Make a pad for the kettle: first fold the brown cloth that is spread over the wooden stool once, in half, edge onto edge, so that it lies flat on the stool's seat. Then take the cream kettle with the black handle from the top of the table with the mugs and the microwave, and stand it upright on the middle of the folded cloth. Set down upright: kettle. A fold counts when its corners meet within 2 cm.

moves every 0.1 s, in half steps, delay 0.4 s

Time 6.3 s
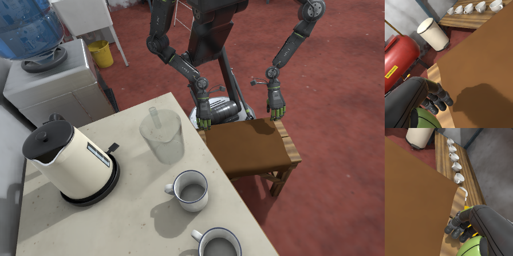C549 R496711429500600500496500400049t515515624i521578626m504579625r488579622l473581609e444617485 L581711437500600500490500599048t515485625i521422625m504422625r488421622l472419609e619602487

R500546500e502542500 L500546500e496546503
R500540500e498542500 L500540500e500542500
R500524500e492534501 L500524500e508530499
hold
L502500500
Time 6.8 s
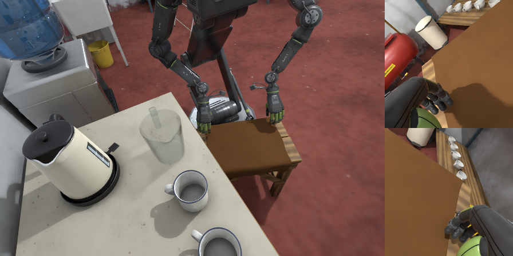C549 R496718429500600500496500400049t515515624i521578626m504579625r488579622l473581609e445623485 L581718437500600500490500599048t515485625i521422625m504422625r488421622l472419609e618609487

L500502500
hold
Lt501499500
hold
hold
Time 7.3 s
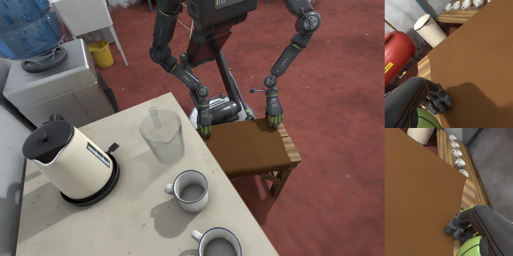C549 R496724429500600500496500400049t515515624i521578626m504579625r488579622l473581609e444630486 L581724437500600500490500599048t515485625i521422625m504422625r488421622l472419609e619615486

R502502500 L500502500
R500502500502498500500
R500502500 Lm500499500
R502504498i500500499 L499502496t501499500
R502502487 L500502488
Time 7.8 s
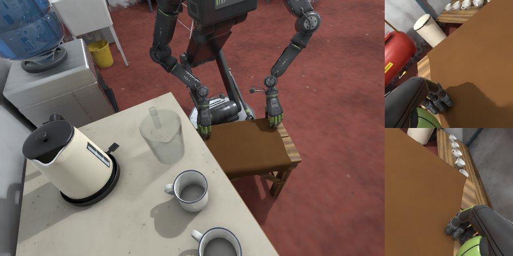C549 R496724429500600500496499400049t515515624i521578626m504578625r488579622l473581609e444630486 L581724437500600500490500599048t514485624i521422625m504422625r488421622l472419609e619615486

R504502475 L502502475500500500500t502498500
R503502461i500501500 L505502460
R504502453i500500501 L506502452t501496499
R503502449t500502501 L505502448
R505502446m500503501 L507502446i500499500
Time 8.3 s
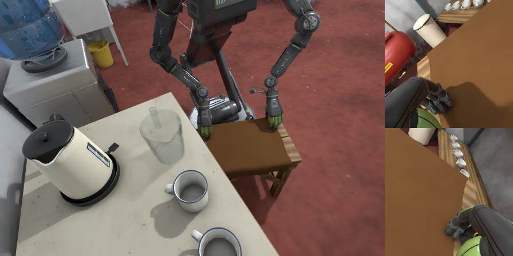C549 R496724427500600500497500400049t515514624i521578625m504577625r488579622l473581609e444630485 L581724436500600500490500599050t514487625i521422625m504422625r488421622l472419609e619615486

R505502448 L507502448t500498500
R503504451t501503500i500502500m500503501 L506500452
R503504459 L505500460
R501502471t501503499i501502500m500503501 L503502471
R499502486t501503499 L499502486t499500501
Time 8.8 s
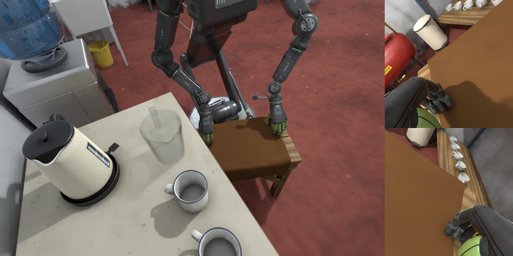C549 R498724414500600500497500400049t514514625i521577625m504577625r488579622l473581609e447632477 L583724423500600500490500599046t516484624i521423625m504422625r488421622l472419609e614615480

Rm500503501 Li500498501
hold
Rt500499500
Rt500496500i500502500m500506501r500502500l500502500 L502502502t500502500i500497500m500498500r500498500l500498500
R496488503 L501488504
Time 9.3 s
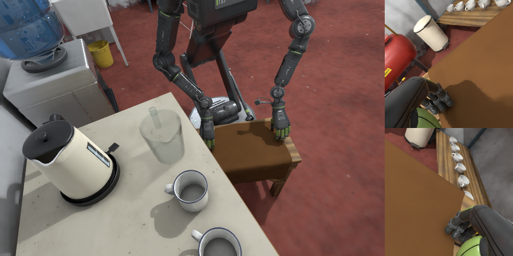C549 R498723406500600500497500400047t515517624i521579625m504578625r488579622l473581609e449633471 L583724415500600500490500599047t515484624i521422625m504422625r488421622l472419609e609615476

R495470507m500506501l500501500 L501472508t499503500e532486507
R494464525500502498500m500501500 L500464524t500502500e544484519
R495468550m500498499 L497468549i500501500
R493480562i499500500m500497499 L493480562
R495492560 L493492562
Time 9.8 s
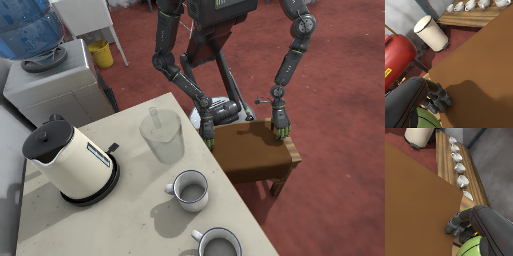C549 R498722406500600500497500400053t515514624i522581625m504583626r488580622l473583609e448633471 L583722415500600500490500599051t515485625i521419626m504420625r488420622l472417609e610614476

R497498549e489492528 L495498552
R497500537e491494518 L497500537
R498500521 L498500523
R499500508 L499500508
hold
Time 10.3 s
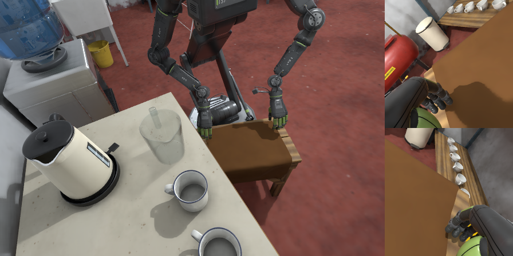C549 R497716420501600500496500400053t515513624i521581625m504581625r488581622l473583609e442630481 L582716429500600500490500599052t515487625i521419626m504419625r488419622l472417609e621612484

hold
hold
R503512495 L499512494
R504528491 L498526490
R503534493 L499534492e472516491
R502532498 L500534498
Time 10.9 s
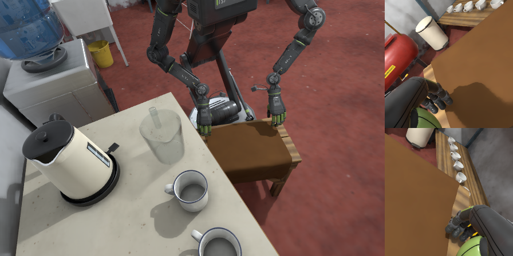C549 R496716424501600500496500400053t515513624i521581625m504581625r488581622l473583609e441629484 L582717433500600500490500599052t515487625i521419626m504419625r488419622l472417609e623613487

R502518502 L500520500
R500504502 L500504502500500498500
Ri501500500
Li500500499
Rt500505500i501495500m500495500r500495500l500496500 Lt500495499i500505499m500505500r500505500l500504500
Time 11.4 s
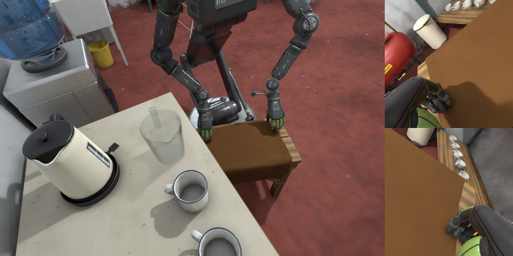C549 R497724422501600500496500400052t515513624i520580625m504580625r488581622l473583609e445631482 L581724431500600500490500599053t515487625i521420626m504420625r488419622l472417609e617616486

Ri500495500 L502504502t500495500i500505500
R500504502i500495500r500495500l500496500 Li500505500m500505500r500505500l500504500
Rt500504500i500495500m500496500r500495500l500496500 Lt500496500i500504500m500505500r500505500l500504500
Ri500495500m500496500r500495500l500496500 Lt500495500i500505500m500505500r500505500l500504500
Rt500504500i500495500m500496500r500495500l500496500 Lm500505500r500505500l500504500
Rt500504500i500495500m500496500r500495500l500496500 L500504500500500500500t500495500i500504500m500505500r500505500l500504500
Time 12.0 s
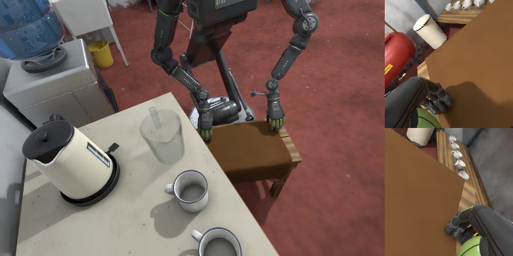C549 R497724422501600500496500400047t515516624i521578625m504577625r488577622l473580609e446631482 L582724431500600500490500599047t515485624i521423625m504422625r488423622l472420609e617617486

Rt500504500i500495500m500496500r500495500l500496500 Lt500495500i500505500m500505500r500505500l500505500
Rt500504500i500495500m500496500r500495500l500495500 Lt501494500i500505500m500505500r500505500l500505500
Rt500499500i500494500m500496500r500495500l500495500 Lt501494500i500505500m500505500r500505500l500505500
Ri500494500m500496500r500495500l500495500 Lt501494500i500505500m500505500r500505500l500505500
Ri500494500m500496500r500495500l500495500 Lt501494500i500505500m500505500r500505500l500505500
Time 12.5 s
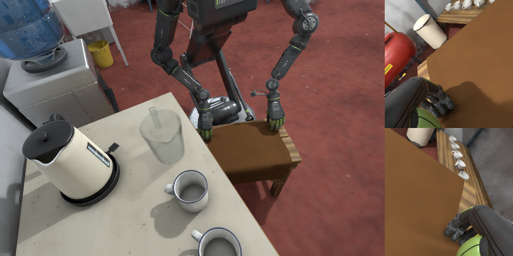C549 R497724422501600500496500400039t515519624i521573625m504572625r488570622l472574609e446631482 L581724431500600500490500599039t514482625i521428625m504429625r488430622l472426609e617616486

R499504504i500493499m500496500r500495500l500495500 Lt501493500i500506500m500505500r500505500l500506500
Ri500493499m500496500r500494500l500494500 L502504502t501493500i500506500m500505500r500505500l500506500
Ri500493499m500496500r500494500l500494500 Lt500493500i500506500m500505500r500505500l500506500
Ri500495500m500496500r500494500l500494500 Lt500493500i500506500m500505500r500505500l501506500
Ri500496500m500496500r500494500l500494500 L501502504t500493500i500507500m500505500r500505500l501506500
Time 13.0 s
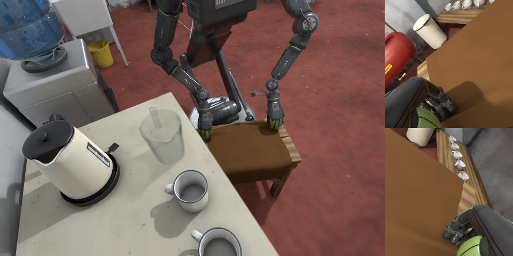C549 R497724422501600499496499400032t515519624i521567626m504566625r488562622l472566609e446631482 L581724431500600500490500599027t514477625i521435626m504436625r488438622l472434609e617616486

Ri500496500m500496500r500494500l500494500 L501504504t500492499i500507499m500506499r500505500l500506500
R499506504i500495500m500496500r500494499l501494500 Lt500492499i500508499m500506500r500506500l500506500
Ri500495500m500496500l501494500 Lt500493500i500507499m500505500r500506500l500506500
R499504504i500495500m500496500 Lt500493499i500507498m500505500
Ri500494499m500496500 Lt500495499i500504499m500501499
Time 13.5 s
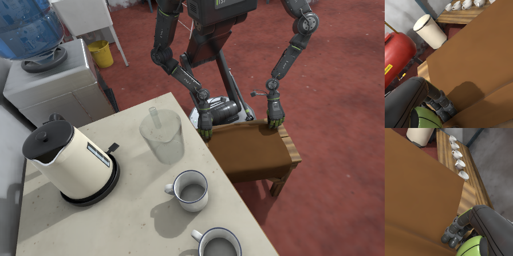C549 R497724422501600500496500400025t515519624i521559625m504559625r487553622l472557609e446631482 L581724431500600500490500599010t515469625i521443626m504444626r488446622l473443610e617616486

Ri500494499m500496500r500499500 Lt502480493i499512496m500506497
Ri500495499m500496500 Lt504466485i497519492m501510495
Ri500496499m500496500 Lt506458477i496524488m501512494
Rm500496500 Lm501512494
Rt500513499m500500499
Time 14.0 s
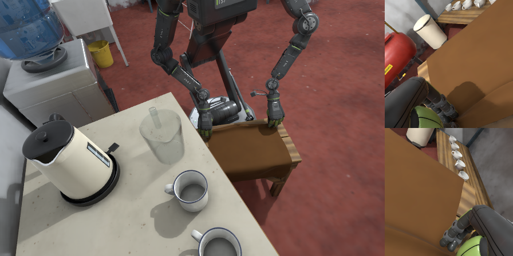C549 R497724422501600499496499400020t515519624i521554626m504554625r487548621l473550610e446631482 L581724431500600500490500599001t514465626i522448626m504449626r487453622l472451610e617616486

Rt502528494i499491497m500497498
R498504502t504540486i498484492m500493496
Rt504536484i497482491m501490496 L500506502t505460478
Rt504534484i497481490m501490496 Lt505459478
Rt504535484m502490496
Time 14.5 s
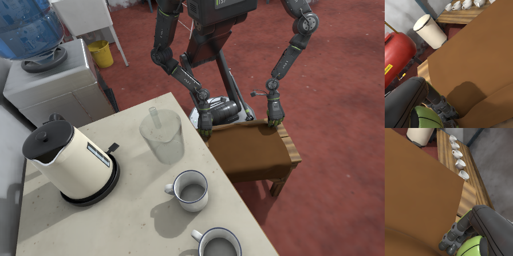C549 R497724422501600500496500400012t515521624i521547624m504548624r487547621l473549610e446631482 L581724431500600500490500599000t515462625i522451625m506451625r488453622l472451610e617617486

Rt504536483
R498504502
Li496523488
hold
R499490504i497480489 L501490506
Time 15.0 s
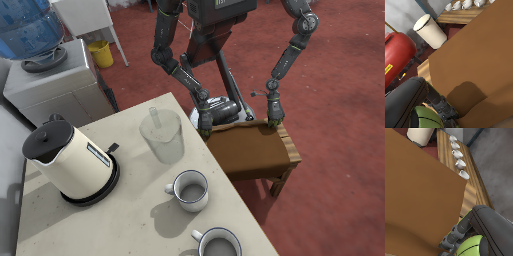C549 R497724422501600500496500400000t516533623i521546624m506545624r487547621l473549610e446631482 L582724431500600500490500599000t515462625i522451625m507451625r488453622l472451610e617617486

R497462509500500502500 L500462510
R498440511t504536482 L500440510
R498432513 L500432510e544460498
R498448511m500491494 L498446511
R499476504 L499474504
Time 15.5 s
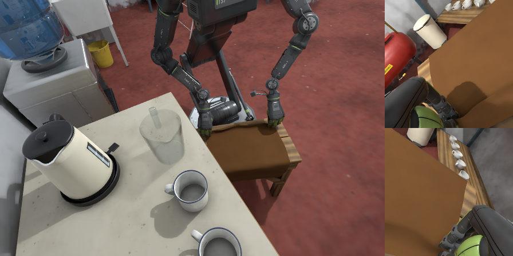C549 R497723423501600500496500400000t516534623i521546624m505545625r487547621l473549610e445631482 L581723431500600500490500599000t515462625i522450625m507451626r488453622l472451610e618616486

R500494500
hold
hold
hold
hold
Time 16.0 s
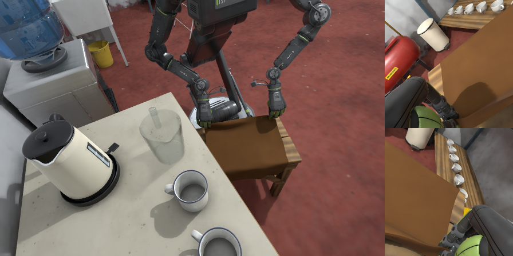C549 R496710425500600500496500400000t516535623i521547625m504544624r487547621l473549610e438627486 L581710434500600500490500599000t515461625i522450625m507451626r488453622l472451610e627609487

hold
hold
hold
hold
hold
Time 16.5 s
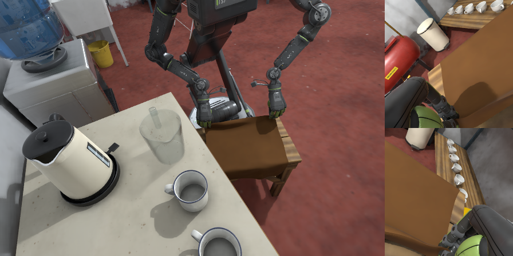C549 R496710425500600500496500400000t516535623i521547625m504544624r487547621l473549610e438627486 L581710434500600500490500599000t515461625i522450625m507451626r488453622l472451610e627609487

hold
hold
hold
hold
R500476502495496497500 L500476502494500501500
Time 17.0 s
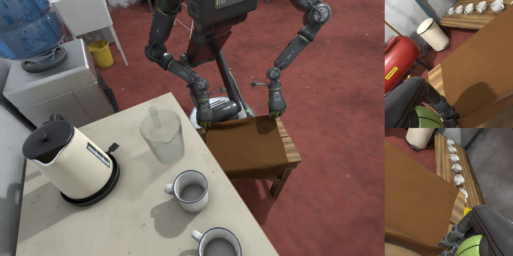C549 R496710425500600500496500400000t516535623i521547625m504544624r487547621l473549610e438627486 L581710434500600500490500599000t515461625i522450625m507451626r488453622l472451610e627609487

R500450502489490494500e467478506 L501450504488500500500
R499426504482486491500e451466509 L503426504484500499500
R499410504477482488500e444456514 L503410504479500498500
R499404504475482484500e442450517 L503404506477500498500
R501402504475480484500 L503402506477500498500e536468528
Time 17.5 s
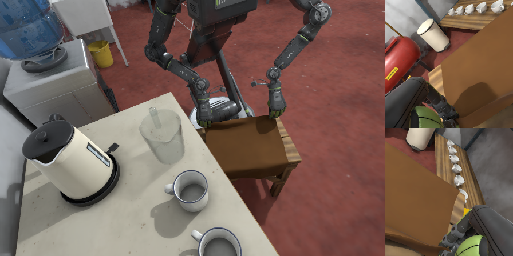C549 R497708425501600499498499400000t516535623i521547625m504544624r487547621l473549610e437626486 L581708434500600499490501599000t515461625i522450625m507451626r488453622l472451610e628608488

R501402504475480484500 L501402506477500498500e531470527
R499402504475482484500 L501402506475500498500e527474528
R499402504475484486500 L501404508475500496500e526476530
R499402506473488487500 L501404508473500497500e522478531
R497402507469492485500 L501402508471500497500e520480531
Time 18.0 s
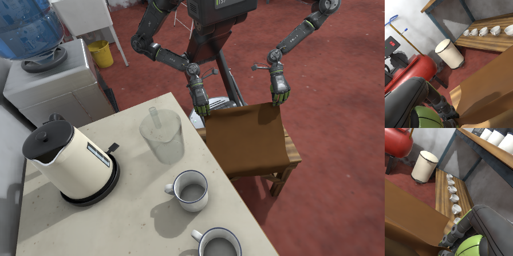C549 R497687426513597482511480403000t516535623i521547625m504544624r487547621l473549610e422614489 L582687434502598482490518598000t515462625i522450625m507451626r488453622l472451610e638600495

R497404509469494485500 L500404510469500497500e518484531
R497404509469494485500 L500404512469500495500e516486530
R497404509471494485500 L500406510469500495500e513486526
R497412507473494485500 L499412508471500497500e510488523
R499424504475496486500 L499424508475500498500e507490519
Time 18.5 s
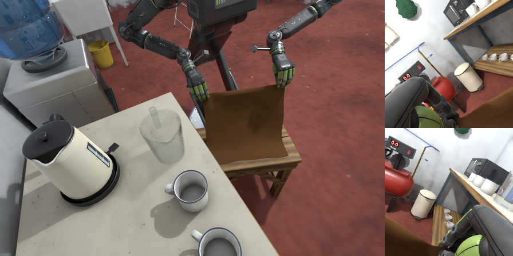C549 R497657427531586460520453414000t516535623i521547625m504544624r487547621l473549610e412599495 L582657435504590456491544589000t515462625i522451625m507451626r488453622l472451610e644594503

R500438502480498489500e482474477 L501442506479500498500e507492515
R500456502484498493500e481482461 L500458502486500499500
R500478500e486490470 L500478500492500499500
Re494496489
hold
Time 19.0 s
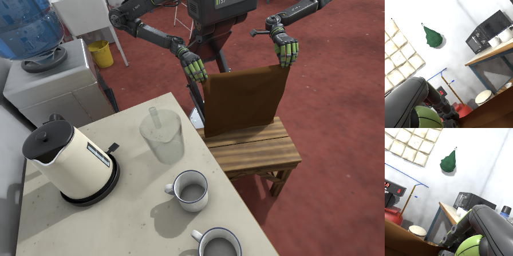C549 R497632429545568442517430431000t516535623i521547625m504544623r487547621l473549610e406587497 L582631438507575434492567574000t515462625i522451625m507451626r488453622l472451610e648590510

hold
hold
hold
hold
hold
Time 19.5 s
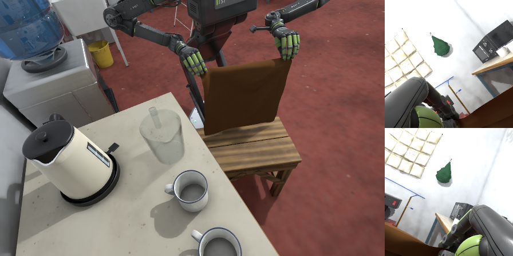C549 R497625429547563438515425436000t516535623i521547625m504544623r487547621l473549610e403584491 L582625438507569428493572569000t515462625i522451625m507451626r488453622l472451610e648589511

hold
hold
hold
hold
hold
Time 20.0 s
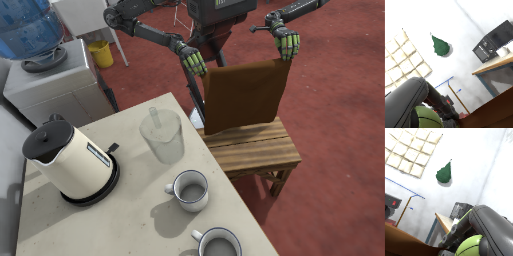C549 R497626429547562438515425436000t516535623i521547625m504544623r487547621l473549610e403584491 L582625438507569428493572569000t515462625i522451625m507451626r488453622l472451610e648589511

R503520493500502500500e504518489 L503520493
R504544487500504500500e511538482 L504544487502500500500
R504564477500506498500e519552491 L504564477
R502574467502508500500 L504574465504500501500
R507568450508510509500 L505568448511500502500
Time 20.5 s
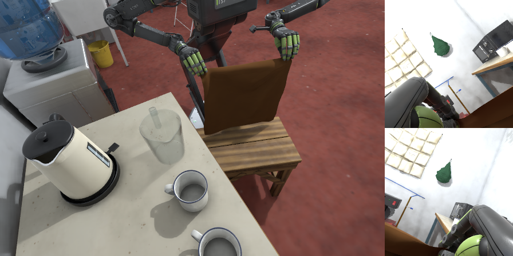C549 R497626429547562438515425436000t516535623i521547625m504544623r487547621l473549610e403584491 L582625438507569428493572569000t515462625i522451625m507451626r488453622l472451610e648589511

R510554433513512518500 L508554432514500501500e488504453
R510540421516512521500 L510540419516500501500e488494443
R511534417518512521500 L509534415518500501500e486492444
R513530414518512521500 L509530413518500501500e484490444
R513528414518512523500 L509528413519500503500e482488442
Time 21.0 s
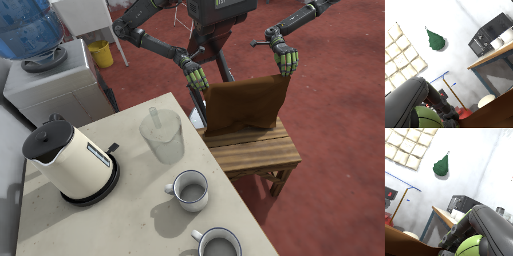C549 R498643421542565436512426433000t516535623i521547625m504544623r487547621l473549610e410598490 L583642430507573432492569572000t515462625i522451625m507451626r488453622l472451610e644595506

R511530417518512523500 L509530415519500503500e478490443
R512534421518510521500 L509534417516500501500e474492444
R511546427517512517500 L509544423516500501500e468498447
R509558435519514513500 L506556434516500501500e461508450
R507566448518512507500 L507566448514500501500e458516459
